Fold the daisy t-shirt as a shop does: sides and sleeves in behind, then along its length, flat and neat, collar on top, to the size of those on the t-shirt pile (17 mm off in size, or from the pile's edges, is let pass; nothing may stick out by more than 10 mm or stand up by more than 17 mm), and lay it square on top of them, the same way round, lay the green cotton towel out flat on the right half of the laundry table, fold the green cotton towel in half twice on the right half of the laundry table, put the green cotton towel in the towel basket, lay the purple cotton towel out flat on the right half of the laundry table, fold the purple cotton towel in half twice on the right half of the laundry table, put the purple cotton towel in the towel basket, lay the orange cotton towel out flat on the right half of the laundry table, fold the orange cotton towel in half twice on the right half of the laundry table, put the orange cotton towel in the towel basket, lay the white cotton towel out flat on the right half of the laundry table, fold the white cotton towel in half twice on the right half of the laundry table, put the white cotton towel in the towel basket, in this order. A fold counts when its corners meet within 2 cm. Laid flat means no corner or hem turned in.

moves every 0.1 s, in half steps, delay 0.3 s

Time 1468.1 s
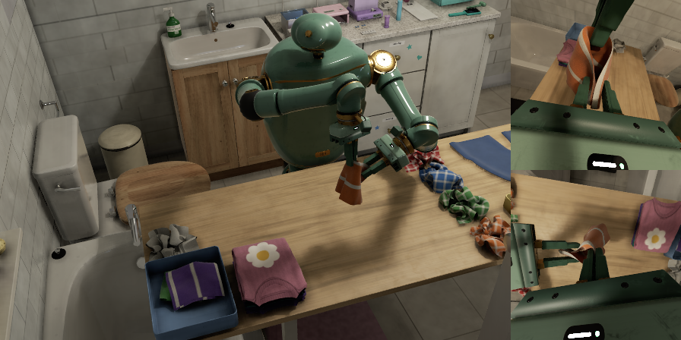C537 R550730550505598479418492444002e484698588 L558743556414544475471499596015e623764625

L499498502500500500496
L498498501500500500497
L500500500500500500497
L501500502500500500497
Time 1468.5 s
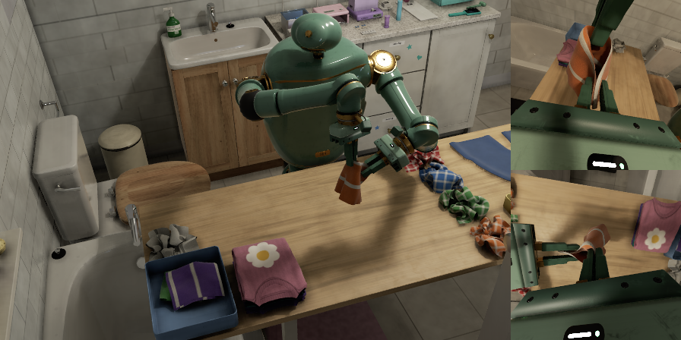C537 R550730550505598479418492444002e484698588 L558743557414544475471499596013e623764625

L501498502500500500497
L499498502500500500497
hold
hold
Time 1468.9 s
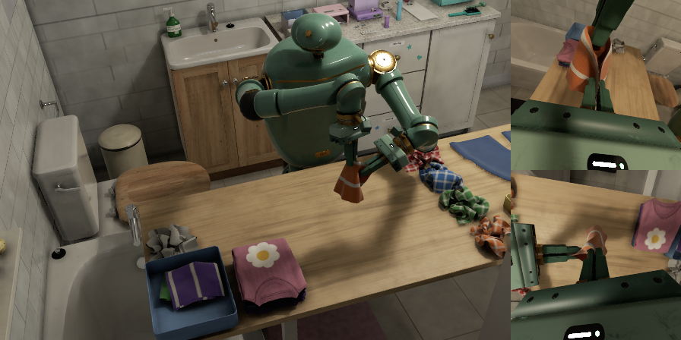C537 R550730550505598479418492444002e484698588 L558743557414544475471499596005e623764625

L500498500500500500506
hold
hold
hold
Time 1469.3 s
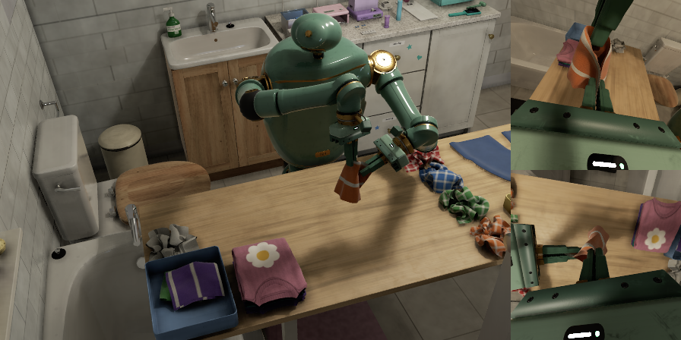C537 R550730550505598479418492444002e484698588 L558743557414544475471499596004e623764625

hold
hold
hold
hold
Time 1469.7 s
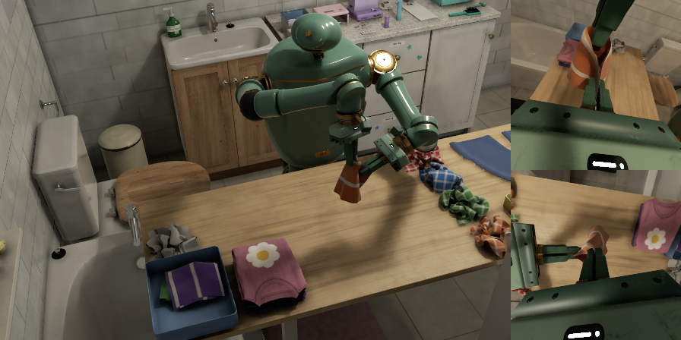C537 R550730550505598479418492444002e484698588 L558743557414544475471499596004e623764625

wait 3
R501498502502502499500 L504500501501500496500
L509498502502502491500
R501496502504504501500 L513496501504502486500
R499496502506506500500 L515496502506502484500e505470488
R499498502506508500500 L515494502505500482500
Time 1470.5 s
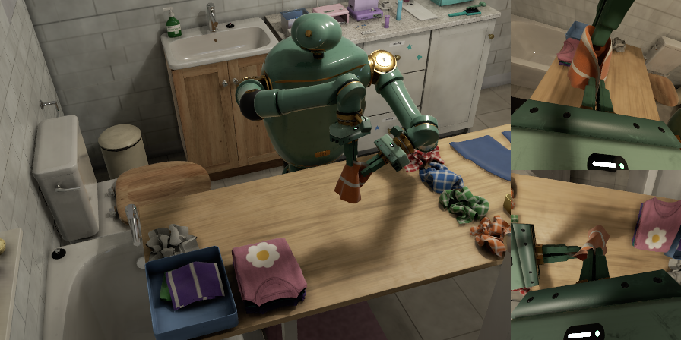C537 R550730550505598480417492444002e484698588 L559744556415546475471499596004e623763625

R499500502506508498500 L515492502505502482500
R501498502506506498500 L519492501505502482500
R500498500506506500500 L519492501505502482500
R498496501506508500500 L518492499503500482500
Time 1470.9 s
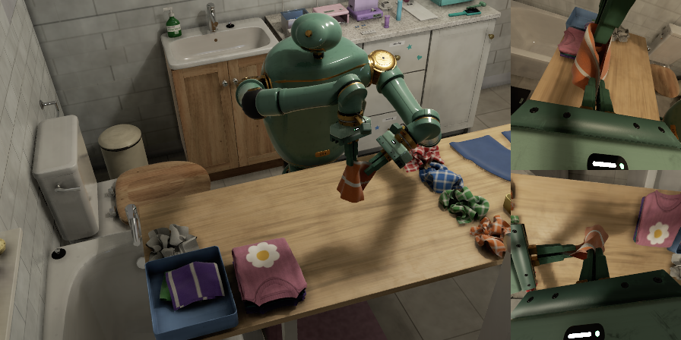C537 R550730550504599484415494448002e485697588 L562742557420556478472499596004e625757623

R496496501506508500500 L518490499503500482500
R494496500504506501500 L518490499505502482500
R494496500505506503500 L519490501505502482500
R494496500507506502500 L519492501503500482500
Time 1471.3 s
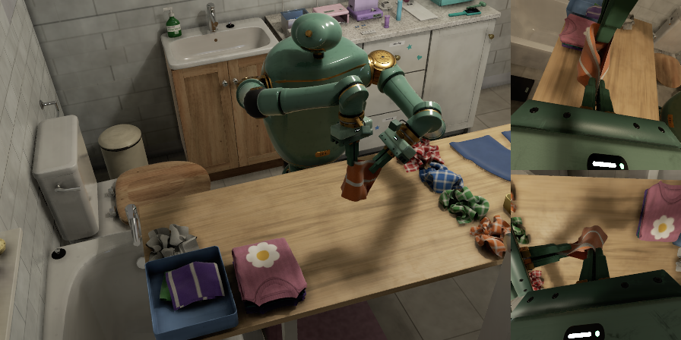C537 R551730550504599488412498452002e487697589 L565741556428566480473499596004e627749621

R496496499507506502500 L521492500504500484500
R494496500503504503500 L518492499504500486500
R491496498501504504500 L518494497503500489500
R489496499
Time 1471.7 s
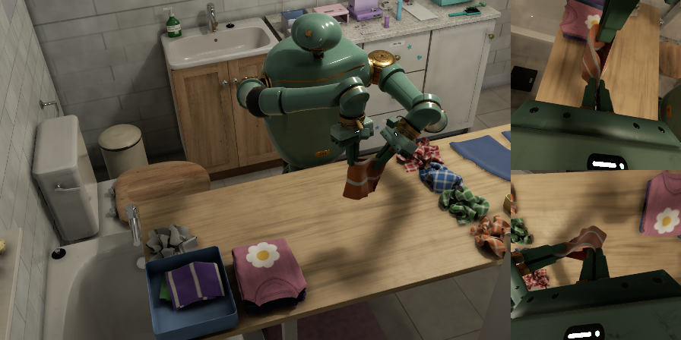C537 R551730551504600493410501457002e489696589 L568738556436575484475500597004e627741619

hold
hold
hold
hold
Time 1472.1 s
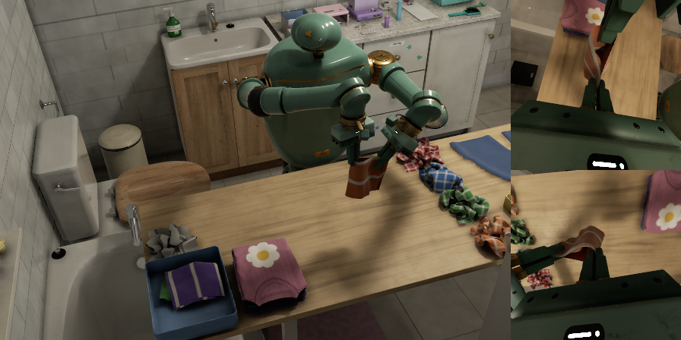C537 R551730551504600495409501459003e490696589 L569737556439578485475499597004e626736618

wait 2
L504502499501498496500
L498500499500498494500
L493498498500498494500
R492496500501498502500 L492496500500500494500
L494498502
R498498501
